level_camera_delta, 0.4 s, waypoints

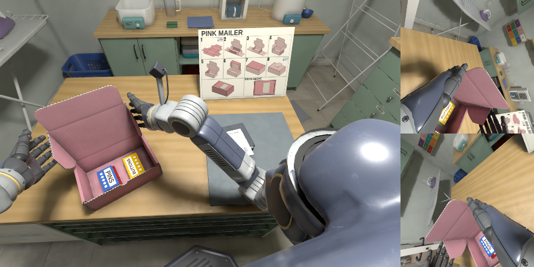R -232 369 340, -97 19 -15, -3 52 85, 30, tips 55 104 75, 27 145 95, 4 153 102, -18 145 97, -40 123 85. L -333 367 276, 54 17 82, 76 -52 -39, 29, tips 56 -104 74, 27 -143 97, 4 -153 101, -17 -145 98, -40 -123 85. Base. Head -32 52. Camera 1471, 0 79 62, 100 0 0

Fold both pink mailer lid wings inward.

R493500495500500500499t500500500i500500501m500500500r501500500l500500499 L510500506500500500500t500500500i500500500m500500501r500500501l499501501 B500500500 E500500
